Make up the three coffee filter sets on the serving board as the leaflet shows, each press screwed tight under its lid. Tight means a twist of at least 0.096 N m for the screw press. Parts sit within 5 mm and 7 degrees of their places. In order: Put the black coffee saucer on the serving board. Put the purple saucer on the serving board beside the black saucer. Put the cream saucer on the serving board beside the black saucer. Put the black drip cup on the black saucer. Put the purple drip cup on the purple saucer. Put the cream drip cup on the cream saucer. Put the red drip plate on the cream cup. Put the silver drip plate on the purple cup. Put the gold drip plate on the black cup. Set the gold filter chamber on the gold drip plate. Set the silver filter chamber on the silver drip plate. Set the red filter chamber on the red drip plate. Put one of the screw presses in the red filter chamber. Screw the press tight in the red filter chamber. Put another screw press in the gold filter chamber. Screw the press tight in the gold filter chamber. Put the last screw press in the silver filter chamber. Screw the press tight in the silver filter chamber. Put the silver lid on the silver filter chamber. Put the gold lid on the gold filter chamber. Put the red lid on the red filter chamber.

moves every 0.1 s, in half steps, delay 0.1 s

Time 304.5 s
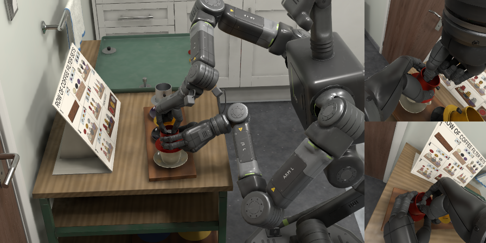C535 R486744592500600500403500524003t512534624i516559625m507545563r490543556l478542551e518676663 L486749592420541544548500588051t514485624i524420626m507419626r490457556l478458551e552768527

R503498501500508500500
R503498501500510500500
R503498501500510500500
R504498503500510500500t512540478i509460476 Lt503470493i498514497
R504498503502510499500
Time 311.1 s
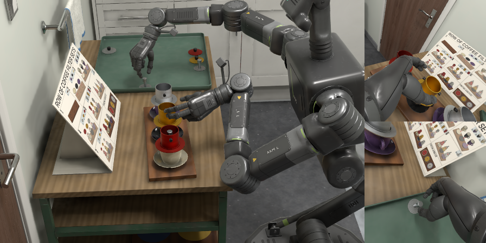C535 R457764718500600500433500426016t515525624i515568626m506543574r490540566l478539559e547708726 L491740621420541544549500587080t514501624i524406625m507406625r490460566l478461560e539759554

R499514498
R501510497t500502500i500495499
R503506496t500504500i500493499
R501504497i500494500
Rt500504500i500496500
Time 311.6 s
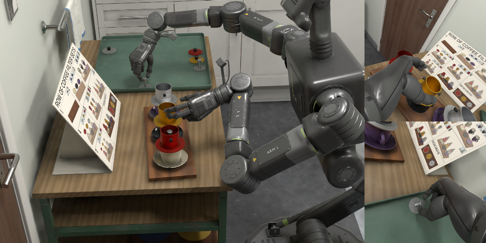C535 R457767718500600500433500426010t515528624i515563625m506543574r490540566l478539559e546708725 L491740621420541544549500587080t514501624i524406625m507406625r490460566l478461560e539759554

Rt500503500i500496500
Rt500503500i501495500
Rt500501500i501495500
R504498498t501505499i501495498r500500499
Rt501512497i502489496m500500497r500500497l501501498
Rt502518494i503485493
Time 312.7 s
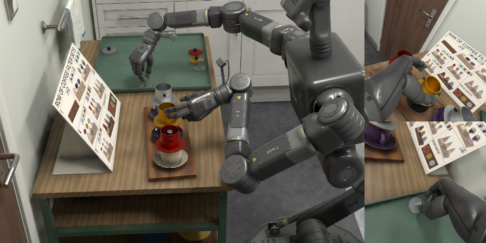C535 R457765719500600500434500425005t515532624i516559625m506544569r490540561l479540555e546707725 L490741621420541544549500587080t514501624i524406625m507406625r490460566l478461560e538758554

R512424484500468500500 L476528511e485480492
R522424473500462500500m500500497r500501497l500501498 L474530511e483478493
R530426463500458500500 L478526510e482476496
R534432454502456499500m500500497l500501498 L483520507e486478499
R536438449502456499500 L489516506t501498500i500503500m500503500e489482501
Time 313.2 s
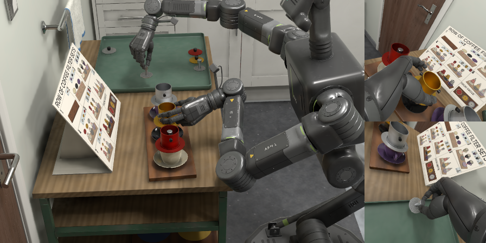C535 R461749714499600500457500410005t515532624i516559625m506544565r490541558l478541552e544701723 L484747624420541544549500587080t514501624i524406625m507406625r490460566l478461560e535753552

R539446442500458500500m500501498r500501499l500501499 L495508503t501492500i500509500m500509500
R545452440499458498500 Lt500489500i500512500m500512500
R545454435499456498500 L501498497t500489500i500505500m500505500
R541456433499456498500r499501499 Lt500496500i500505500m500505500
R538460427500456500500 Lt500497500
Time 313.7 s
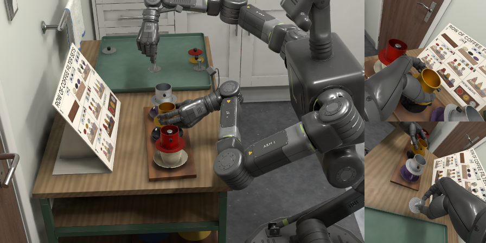C535 R471736698499600501495500400005t515532624i516559625m506545563r490542556l478542551e544698723 L483749625420541544549500587059t515490625i524416625m507416625r490460566l478461560e534752552

R537464426500458500500e487484489 L504500498t500496500i500504500m499504500
R538466423500458500500e486484487 Lt501484499i499508500m499508499r500500497l501499498
R539468420499456498500e482486483 Lt501479497i499511499m499511498
R536472419499456498500e477490478 Lt500483498i499509499m500509498r500500497l501499497
R533474421499458498500e472486474 Lt500488498i499508499m500508499r500500497
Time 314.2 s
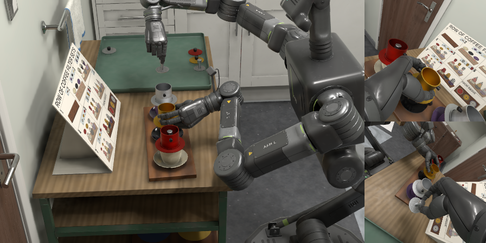C535 R479729682499600500527501404005t515532624i516559625m506545563r489542556l478542551e541695720 L483750625420541544549500587052t516486625i524420626m506419625r490460564l479460558e534752552

R530476420500458500500 Lt500492499i500506499m500506499r500500497l500500498
R530482420500458500500 Lt500494500i500504500m500504500r500500497l500500498
R524484417500458500500 Lt500495500i500502500m500503500r500500497l500500498
R520484414499456498500 Lt500496500m500502500r500499498l500499498
R513486411499456498500e455484442 Lt499497500i500501500r500498500
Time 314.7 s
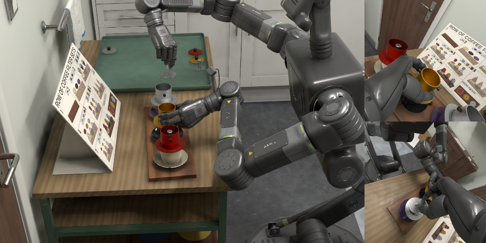C535 R485725661499600500562501421005t515532624i516559625m506545563r489542556l478542551e533692711 L483750625420541544549500587053t515488625i524420625m506420625r490460559l479460554e534752552

R509488411499456498500 Lm500501500l500500501
R505490411500458500500 Lt499498500r500500502l500501502
R501492413500458500500 Lr500500503l500501503
R496496416500458500500 Lr500501503
R493502420500458500500e459494411
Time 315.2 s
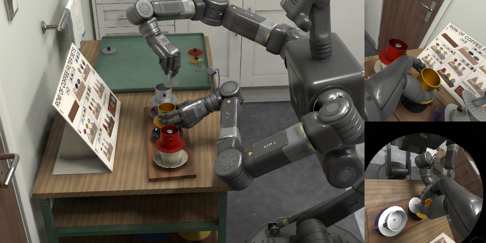C535 R486723642500600500584500445005t515532624i516559625m506545563r489542556l478542551e522690694 L483750625420541544549500587054t515489625i524420626m506420625r490459562l478460556e534752552

R492512425500460500500e464498412 Lt499498500l501500501
R490522435501464502500e471504420 Li500501500r500500501
R491528453501472502500e479512439 Ll500500501
R495528469498480501500e484510458
R499518485500488500500 Lr500500501
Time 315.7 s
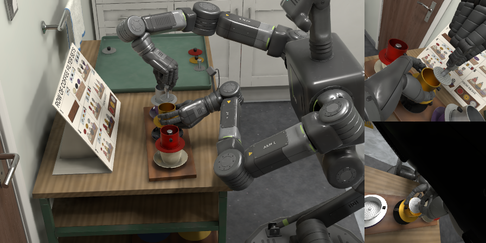C535 R483727627500600500596500472005t515532624i516559625m506545563r489542556l478542551e516691677 L483750625420541544549500587055t515489625i524420626m506420625r490459564l479460557e534752552

hold
Lt500498500l501500501
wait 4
L503498496
hold
hold
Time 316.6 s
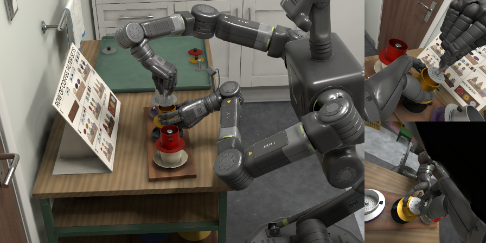C535 R483729626500600500597500475005t515532624i516559625m506545563r489542556l478542551e515691676 L483750625420541544549500587055t515489625i524420626m506420625r490460565l479460559e534752552

hold
R502504495498500501500
R502510492497500499500
R502512492
R503508494
R503504496
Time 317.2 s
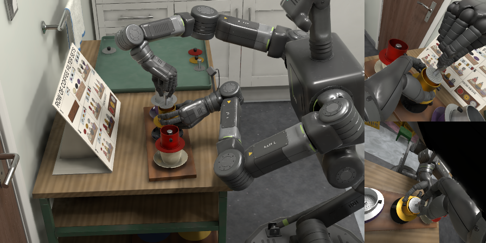C535 R483731625500600499597499475005t515532624i516559625m506545563r489542556l478542551e515692676 L483750625420541544549500587055t515489625i524420626m506420625r490460565l479460559e534752552

hold
hold
hold
R504500498
R503504501
R503512501
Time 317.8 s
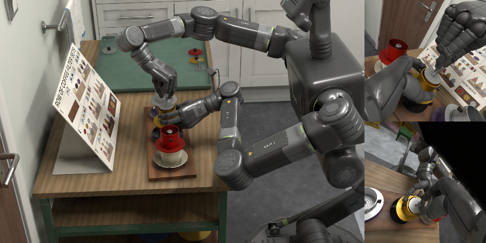C535 R483733625501600499597499475005t515532624i516559625m506545563r489542556l478542551e515693677 L483750625420541544549500587055t515489625i524420626m506420625r490460565l479460559e534752552

R502516499
R504522498
R502524499
R502524499
R502520499
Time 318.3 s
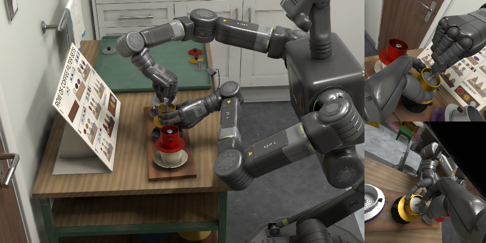C535 R483739625501600499597499475005t515532624i516559625m506545563r489542556l478542551e515696677 L483750625420541544549500587055t515489625i524420626m506420625r490460565l479460559e534752552

R502514499
R504510498
hold
hold
R502498499
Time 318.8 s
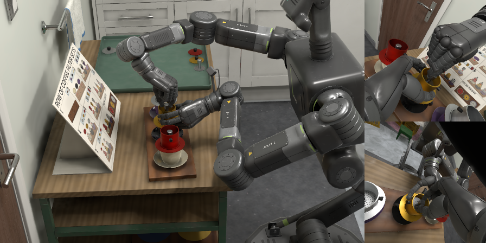C535 R483741625501600499597499475005t515532624i516559625m506545563r489542556l478542551e514697678 L483750625420541544549500587055t515489625i524420626m506420625r490460565l479460559e534752552

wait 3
R504496498
R504496495
R504500495e501492497
R503504496e501494497
R501508497e502502499
R501510497
R502508499
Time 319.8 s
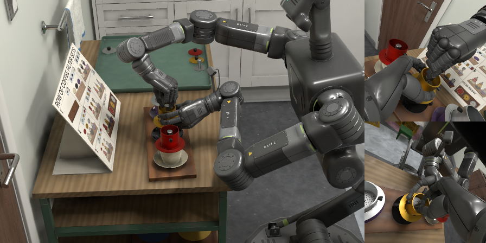C535 R483742625500600499597499475005t515532624i516559625m506545563r489542556l478542551e514697678 L483750625420541544549500587055t515489625i524420626m506420625r490460565l479460559e534752552

hold
hold
hold
R501498497501544502500 Lt500491499i499503499m500503499
R501500497503588501500e524500574 Lt500481497i499508499m500508498r500500498l500500498
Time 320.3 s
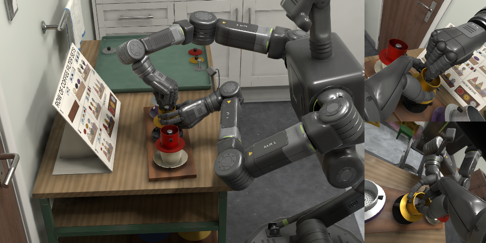C535 R483743625500600499595500469005t515532624i516559625m506545563r489542556l478542551e515698679 L483750624420541544549500587054t515489625i524420625m506420625r490460565l479460559e534752552

R503498501501616502500 Lt501471495i498513498m500513497r500500497
R504498503500620500500 L504498498t502470494i499515498m500514497l500500497
R504498500500620500500e555488602 Lt502470494i498516498m500516497r500500497
R504498498500620500500 Lr500500497l500499498
R504498498498618501500 Lm499515496l500499498
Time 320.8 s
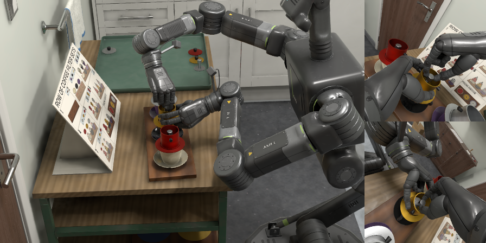C535 R483743625500600501519501402005t514532624i516559625m506545563r489542556l478542551e526695702 L483750624420541544549500587051t515487625i524422625m507421625r491460560l479460555e534752552

R502498499498612501500e556460563 L501500497r499500497l500499498
R502498499498602501500e547444541 L501500497
R504498498498592501500t505517494r500501500 Lr500499498l500499498
R504498498498586501500e529434503
R504498498498584501500
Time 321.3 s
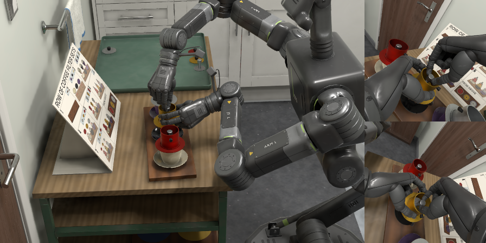C535 R483743625500600500444500417005t514533624i516559625m506545563r490543556l478542551e536684711 L483750624420541544549500587051t515488625i523422625m506422625r490459557l478458552e534752551

R504498498500582500500e509450484 Li499514497r499499499l500500499
R504498495500582500500e493484483
R503498496502590499500e475506475
R501498497500600500500 Lt501469493i499513498m500513497r500499499
R501498497501610502500
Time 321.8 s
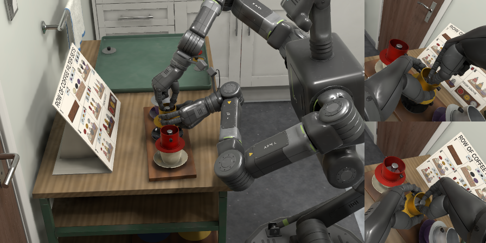C535 R483743625501600500405501469005t514533624i516559625m506545563r490543556l478542551e534678706 L483750624420541544549500587051t515488625i524422625m506422625r490458556l478458551e534752551

R503498496501616502500
R503498496503620501500e453468391
R503500496502620499500
R504500498502620499500e464478387
R504500498502622499500e472484393
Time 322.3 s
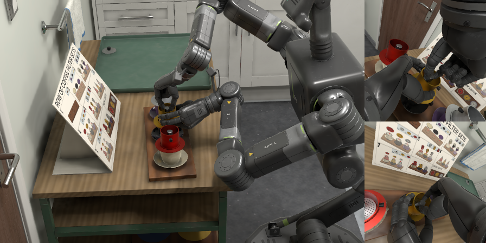C535 R483743625501600499420501560005t514533624i516559625m506545563r490543556l478542551e524672683 L483750624420541544549500587051t516487624i524422625m506421625r490457556l478458551e534752551

R504498498503620501500
R503500496502620499500e481500406
R503500496502620499500e487502416
R501498497502620499500
R501498497502588499500
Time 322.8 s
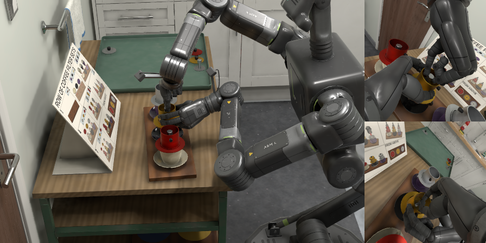C535 R484743625500600499505501600005t515533624i516559625m506545563r490543556l478542551e520672663 L483750624420541544549500587051t516487624i524421625m507421625r490457556l478458551e534752551

R501498497500548500500
R502498499
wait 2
Rt503511497i501490497
R499494498t501502499i501497499 L502498499
R498488501t500499500i500501500 L501498502
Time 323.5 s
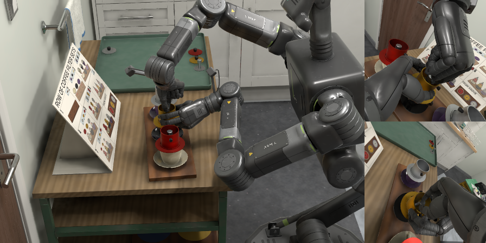C535 R483743625500600500525500597005t515532624i516560625m506545563r490543556l478542551e519674661 L483750624420541544549500587051t516487624i524421625m507421625r490457556l478458551e534752551

R495482503500492500500t500499500i500501500 L499498503
R496484505500456500500t500499500i500501500 L499498503
R499490503500416500500e516472530
R503496501500390500500i499502500m500501503r500500503l500500502e521468548
R504498500501384502500m500500505r500498506l501498505
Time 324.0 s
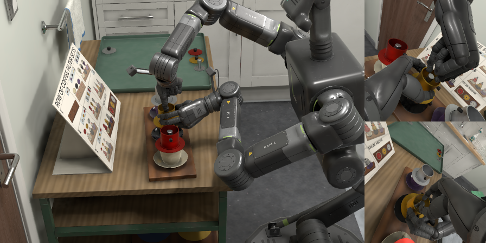C535 R482741626500600499491501600008t514531624i516562626m506545563r490543556l478542551e522669667 L483750625420541544549500587051t515487624i524421625m507421625r490457556l478458551e534752552

R504498498500380500500m500499508r500499504l500499503
R504498498500382500500m500499505r500498506l501498505e528490585
R504496498500382500500t501500501m500501503r500498504l501499504
R504496498500382500500m500500502l501499503
R504498498500382500500r500500502l500500502e536528610
